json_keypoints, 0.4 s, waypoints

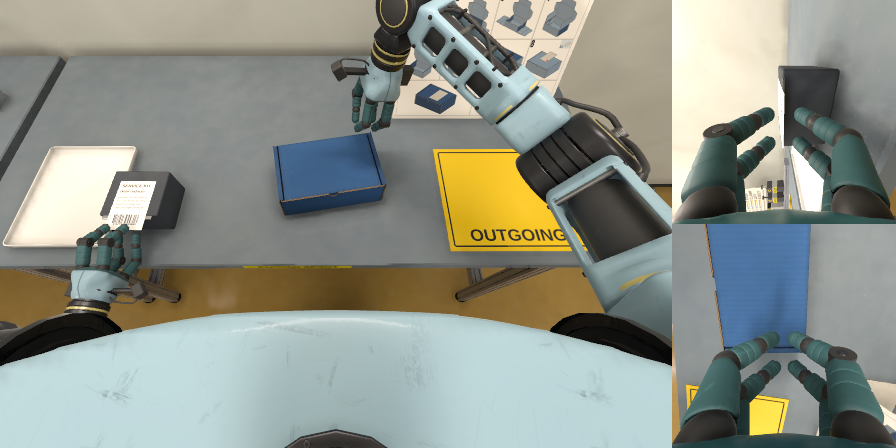R 544 -61 970, -3 17 -99, 98 18 0, 8, tips 19 -12 131, 19 12 131, -19 12 131, -19 -11 131. L 320 431 895, 100 0 -9, -9 0 -100, 20, tips 19 18 131, 19 -18 131, -19 -17 131, -19 18 131. Base. Head 0 66. Camera 112 2 1419, 41 0 -91, 0 -100 0
{"right": {"points": [547.7, -80.6, 1088.6, 530.1, -63.1, 970.4, 557.3, -58.1, 970.3], "thumb": [18.8, -11.9, 130.9], "index": [18.6, 11.9, 131.1], "middle": [-18.6, 11.9, 131.1], "ring": [-18.6, -11.4, 131.0]}, "left": {"points": [200.5, 431.8, 906.1, 318.3, 431.2, 875.6, 321.8, 431.3, 915.2], "thumb": [18.6, 18.3, 131.1], "index": [18.6, -17.6, 130.9], "middle": [-18.6, -17.5, 130.9], "ring": [-18.6, 18.1, 130.9]}, "base": [0.0, 0.0, 0.000], "head": [0.000, 1.151]}

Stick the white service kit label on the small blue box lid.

{"right": {"points": [547.4, -80.5, 1088.5, 529.7, -63.0, 970.3, 557.1, -58.0, 970.3], "thumb": [18.8, -12.1, 131.0], "index": [18.6, 12.2, 131.1], "middle": [-18.6, 12.1, 131.2], "ring": [-18.6, -11.8, 131.2]}, "left": {"points": [215.6, 431.7, 905.5, 333.8, 431.2, 880.3, 336.4, 431.2, 908.6], "thumb": [18.5, 12.2, 131.2], "index": [18.6, -12.6, 131.0], "middle": [-18.6, -11.9, 130.9], "ring": [-18.6, 13.1, 130.9]}}
